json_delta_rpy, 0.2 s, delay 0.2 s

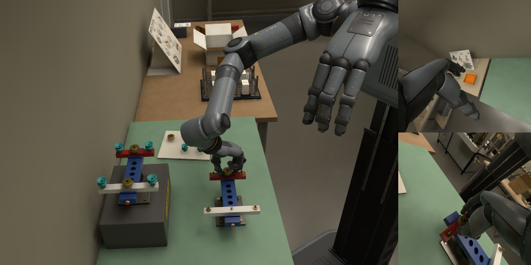R 480 -193 111, -1 1 -100, -100 10 1, 31, tips 17 23 124, 26 70 125, 6 70 124, -13 40 67. L 573 217 589, 0 1 -100, -95 -31 0, 96, tips 17 13 122, 29 -106 123, 6 -107 125, -18 -107 121. Base. Camera 982 519 875, -40 -71 -58, -85 52 -4

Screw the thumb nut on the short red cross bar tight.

{"right": {"position": {"x": -0.9, "y": -0.1, "z": -0.2}, "rotation": {"roll": 0.0, "pitch": 0.0, "yaw": -1.0}, "grip": 0.22, "thumb": {"thumb_x": 0.0, "thumb_y": -3.9, "thumb_z": 0.2}, "index": {"index_x": -0.3, "index_y": -2.4, "index_z": 0.1}, "middle": {"middle_x": 0.0, "middle_y": -2.8, "middle_z": 1.0}}}
